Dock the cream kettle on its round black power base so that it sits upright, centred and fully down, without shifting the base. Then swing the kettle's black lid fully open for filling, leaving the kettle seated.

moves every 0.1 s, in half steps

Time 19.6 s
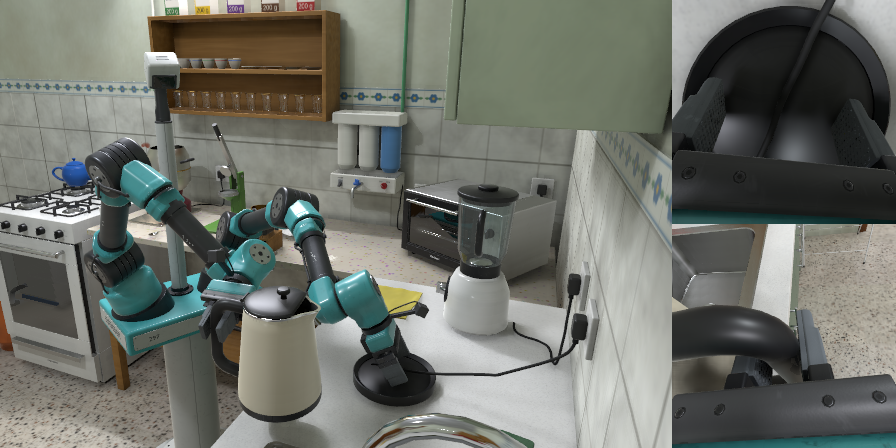C517 R443618453476534409403496525024 L535659487547588491481500402094

L500520500
L500522500499502502500
L500522500499508502500
L501522498499514502500
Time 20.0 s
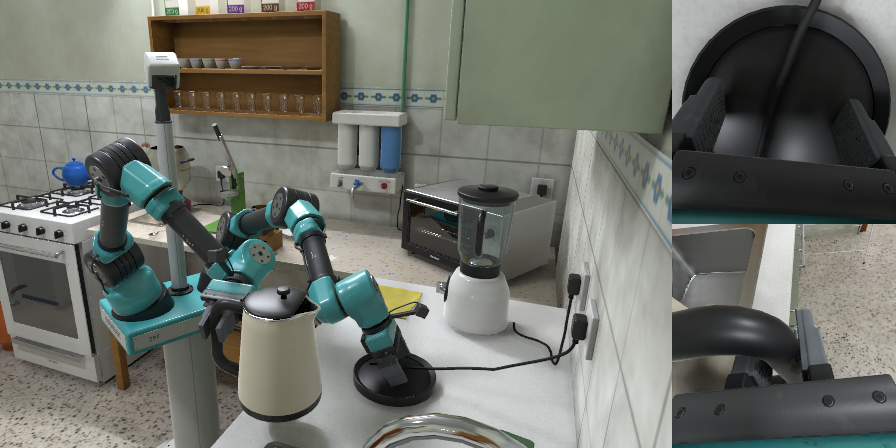C517 R443617453476534409403496525024 L535659487546588490478500402094

L499522498499518502500
L501522498500520500500
L501522498500520500500
L501522498499522502500
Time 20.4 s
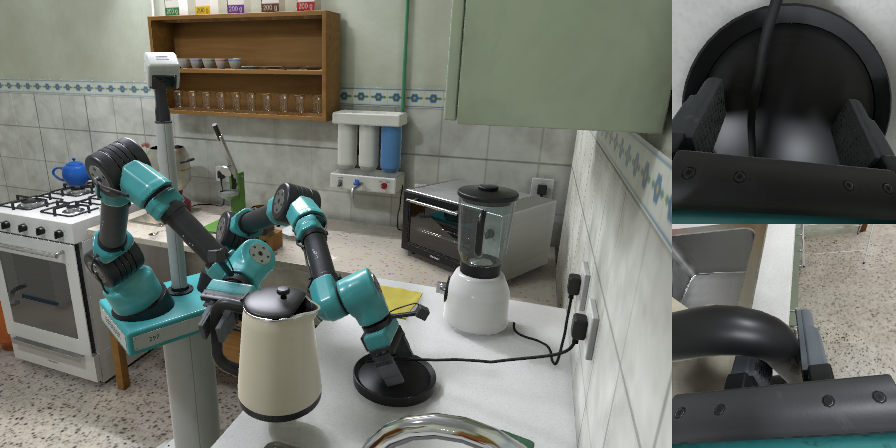C517 R443618453476534409403496525024 L535659486544588483465500406094

L499522498499524502500
L499524498500524500500
L499522498500522500500
L499522498499520502500
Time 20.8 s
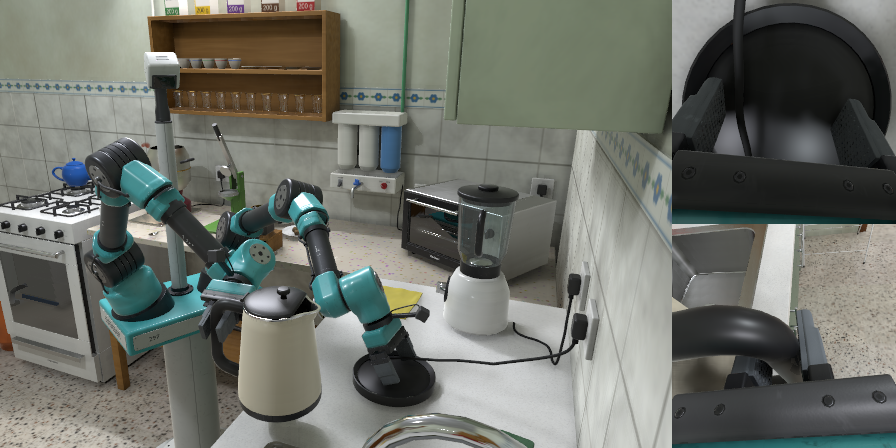C517 R443617453476534409403496525024 L535659486541588476450500413094

L499524498501516502500
L501524498499512502500
L500524500500508500500
hold
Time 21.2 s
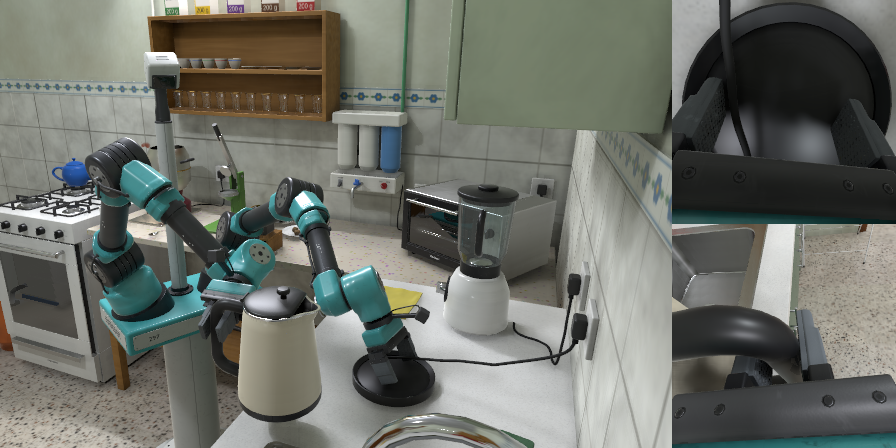C517 R443617453476534409403496525024 L535659485540588474445500416094

hold
L500512500
L502502501
L506496508499498502500
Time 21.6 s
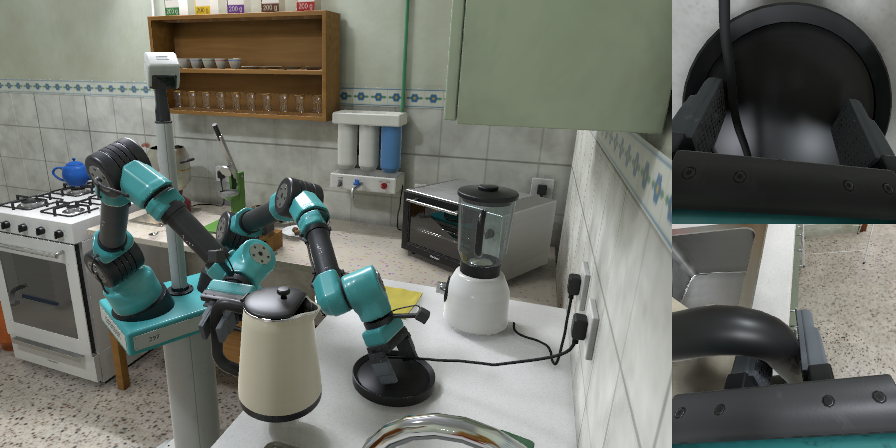C517 R443618453476534409403496525024 L535659486539588474445500416094

L510492515499492502475
L514490523500490500500
L518492526500490500469
L519496528500490500500
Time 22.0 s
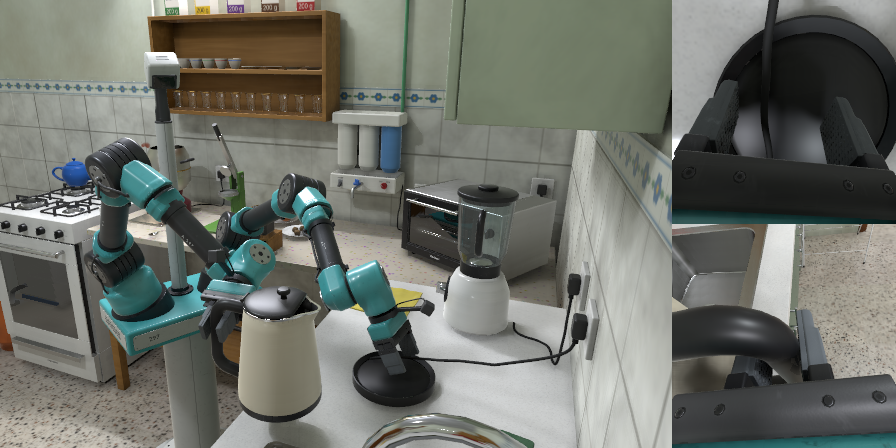C517 R443618453476534409403496525024 L538658491541588477452499412068

L516498523500492500500
L509498513
hold
hold
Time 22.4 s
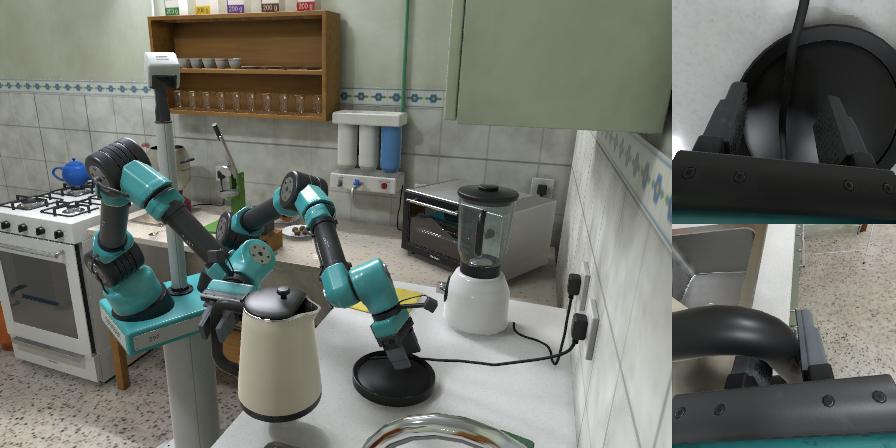C517 R443618453476534409403496525024 L540657493541588478454500411060

L498496501503498505500
L495490503505496512500
L490486506508494517500
L483484508511494520500
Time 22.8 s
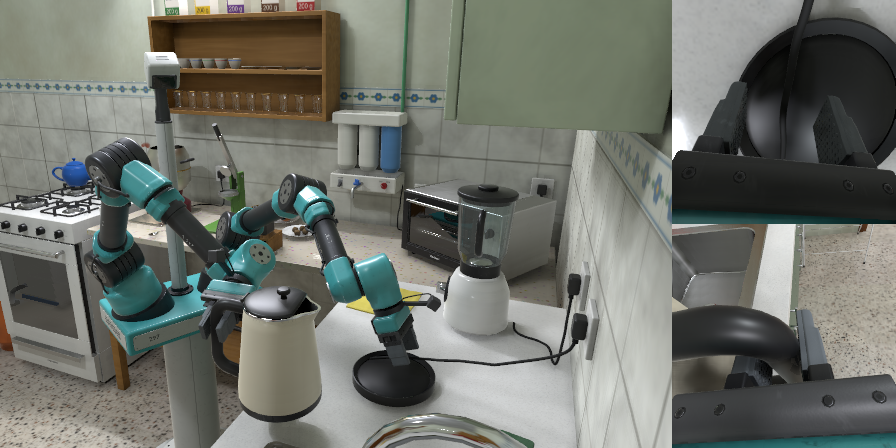C517 R443618453476534409403496524024 L539655494533593484457499410060

L476484510511494522500
L472488511511494522500
L474492511508494517500
L479494509505496512500
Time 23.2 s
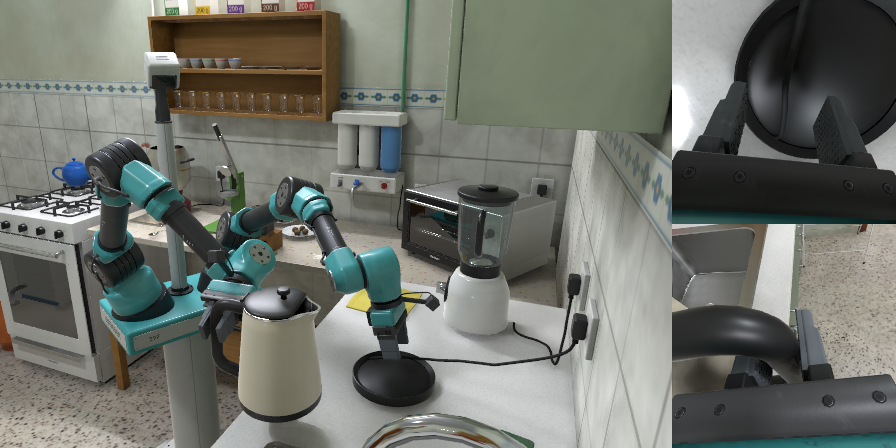C517 R443618453476534409403496525024 L533653496520597491461500408060

L488494505
hold
L500500500502500501500
hold
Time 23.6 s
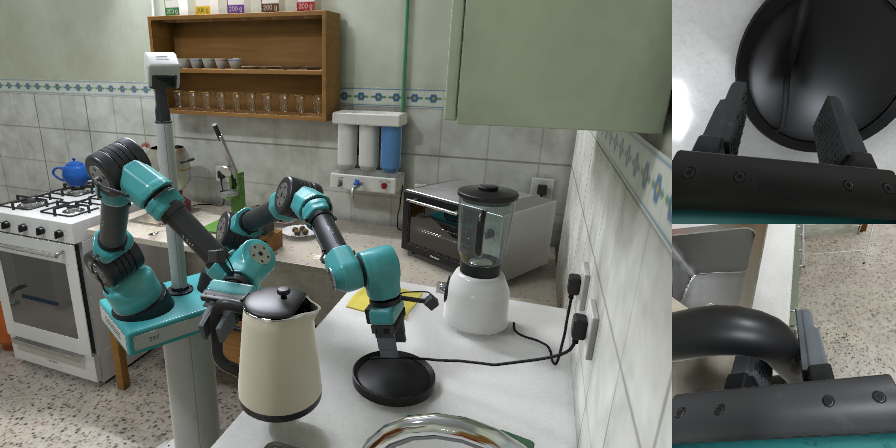C517 R443618453476534409403496525024 L532653496519598492461500408060

hold
L504506499501494502491
L509514498502490507475
L509522496502488509500
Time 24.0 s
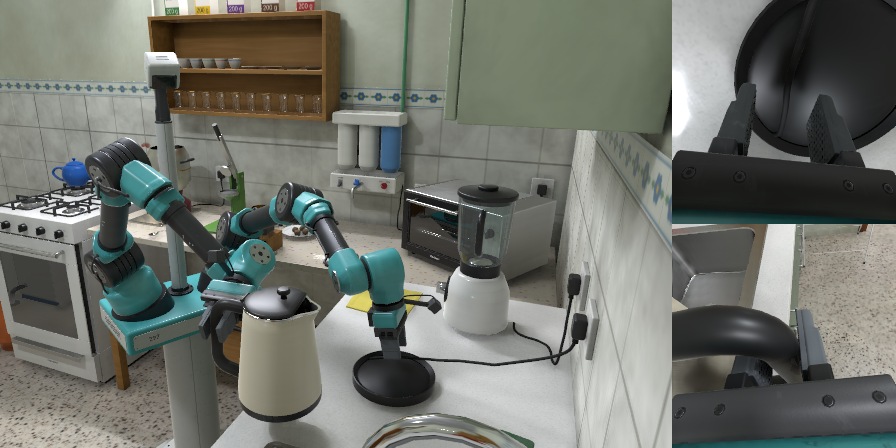C517 R443618453476534409403496524024 L533655496516599494466500406042

L507524498503486511480
L504522499504486509500
L502516501502488507500
L500508500
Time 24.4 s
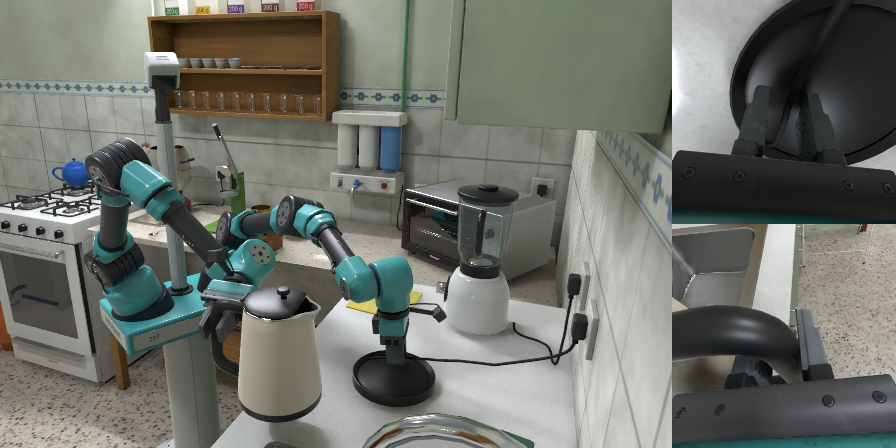C517 R443618453476534409403496524024 L534659496510599497475500403026

hold
hold
L500500500500500500474
hold
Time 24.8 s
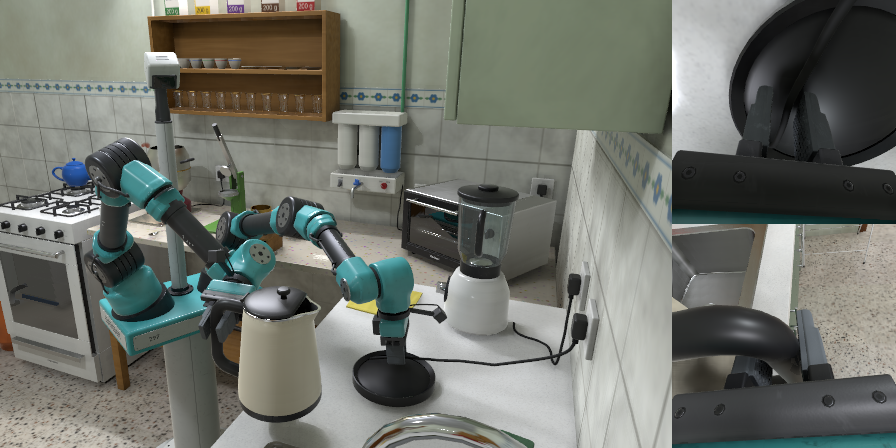C517 R443618453476534409403496525024 L534659496510599497475500403017

hold
hold
hold
hold
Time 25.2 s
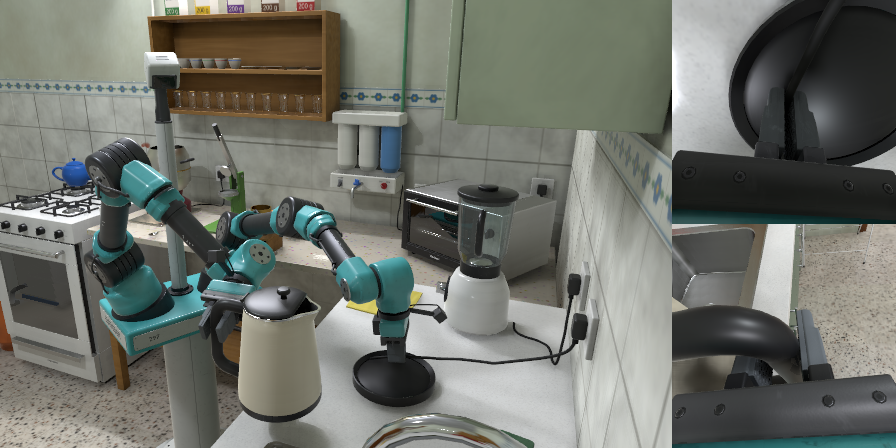C517 R443618453476534409403496525024 L534659496510599497475500403005

hold
L499498502496500501500
L501498504491500504500
L502496509484498504500
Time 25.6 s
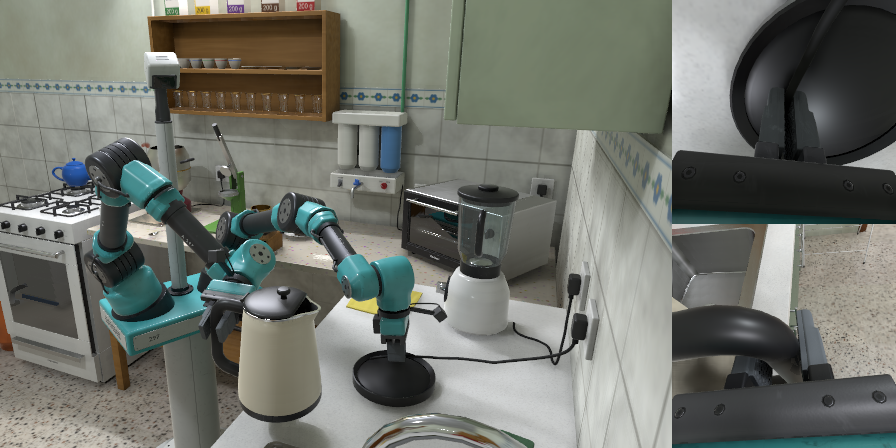C517 R443618453476534409403496525024 L534659496508599493475495403005

L501496511480496505500
R501494502 L501494513476496506500
L502496515473498507500
L501496517469498508500
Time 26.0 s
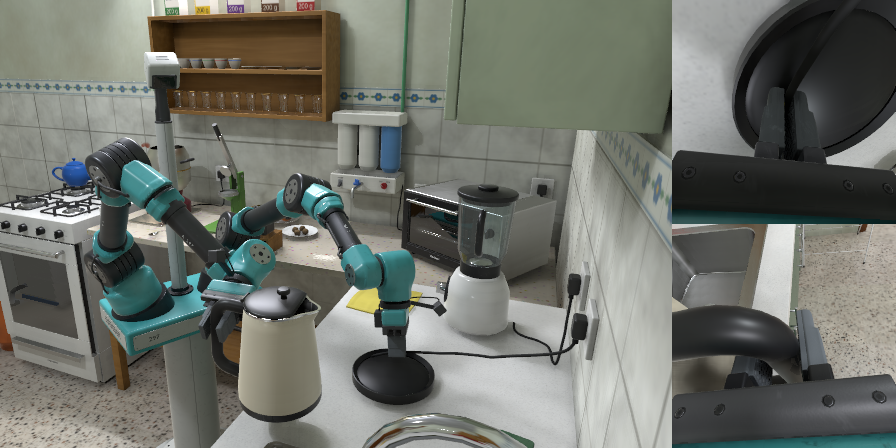C517 R443618453476534409403496525024 L535658499505597474478476405005

L501496519467496507500
L500496521467496507500
L498498520467496507500
L498498520469496508500
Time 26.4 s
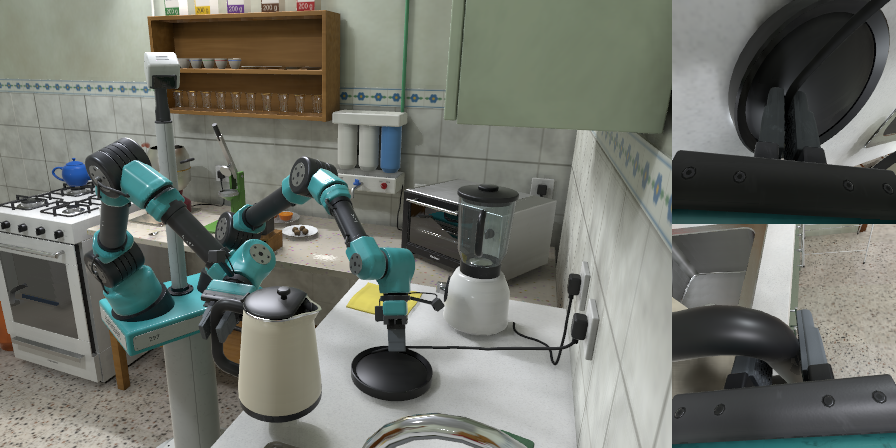C517 R443618453476534409403496525024 L535657503502587451483452414005

L498500522473496507500
L497502520478498506500
L495502517479498507500
L494504515486498506500
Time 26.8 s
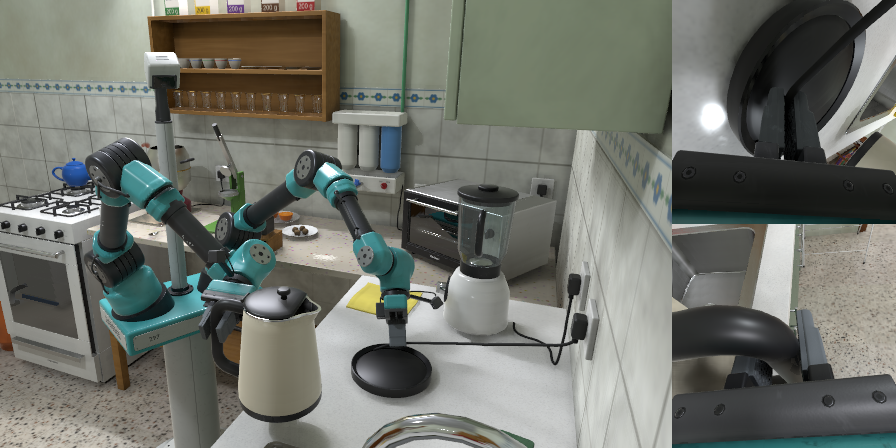C517 R443618453476534409403496525024 L536657506501577436486437424005

L490504512492498506500
L489506509496500505500
hold
hold
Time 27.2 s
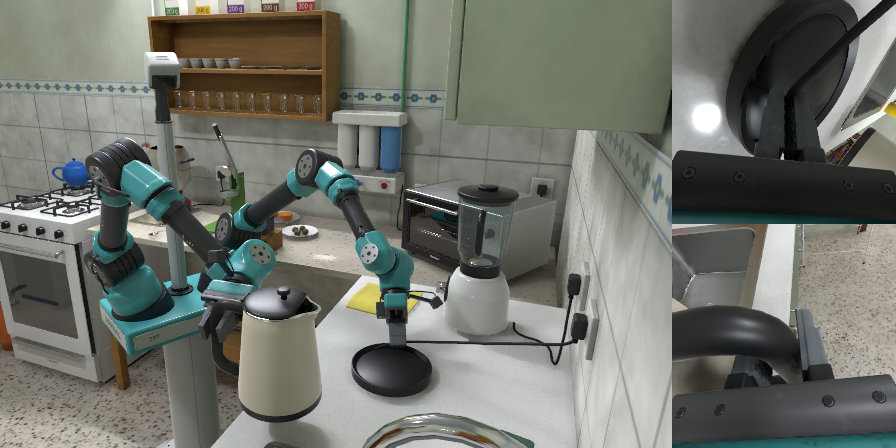C517 R443618453476534409403496525024 L536657506500575433486434426005

hold
L491506504508500502500
L489506501512500501500
L488506497518502501500
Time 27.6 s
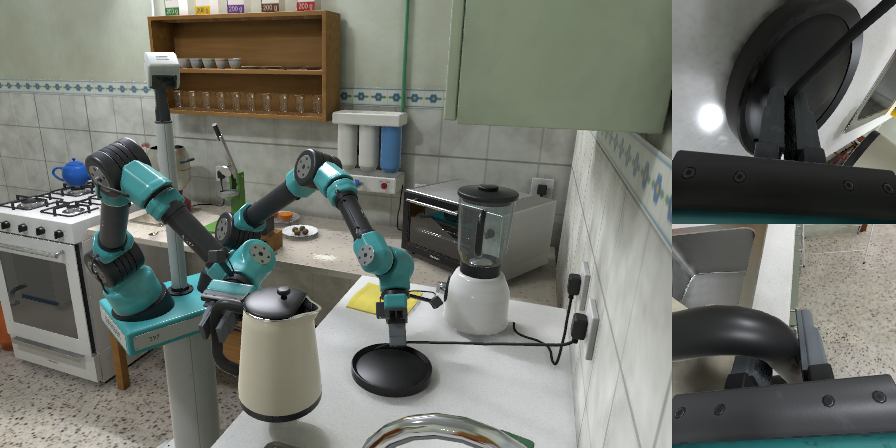C517 R443618453476534409403496525024 L536657506501578437486438423005

L490506493523502500500
L491506487525502499500
L494504484530504498500
L494504484532504497500
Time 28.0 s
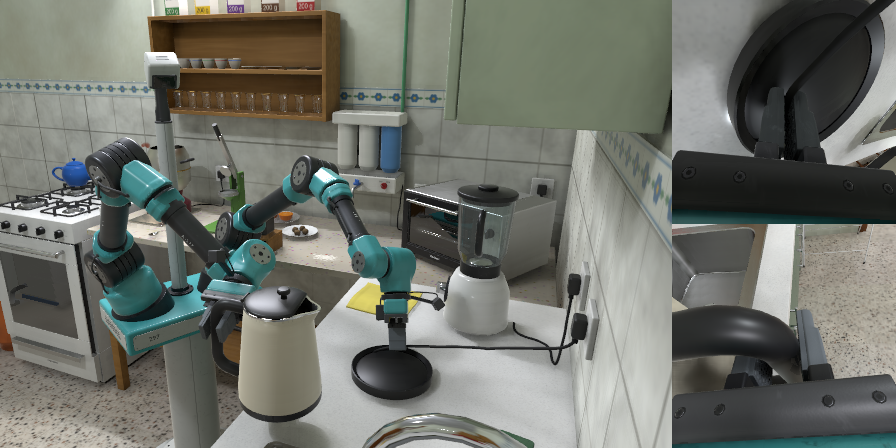C517 R443618453476534409403496524024 L535657503501589454482455413005

L495502482533504495500
L497502482533504493500
L497504482535502493500
L497504482533502493500
